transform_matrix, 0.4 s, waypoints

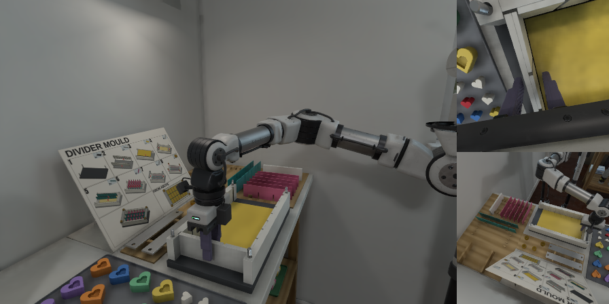R 733 301 48, 0 0 -100, 0 -100 0, 30. Base. Camera 481 731 397, 42 -88 -24, -91 -42 -3
matrix: 1.000 0.001 0.001 0.733 0.001 -1.000 0.003 0.301 0.001 -0.003 -1.000 0.048; gripper: 0.030
base: 0.000 0.000 0.000

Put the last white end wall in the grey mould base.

matrix: 1.000 0.001 -0.003 0.733 0.001 -1.000 0.005 0.301 -0.003 -0.005 -1.000 0.068
base: 0.001 0.000 0.000
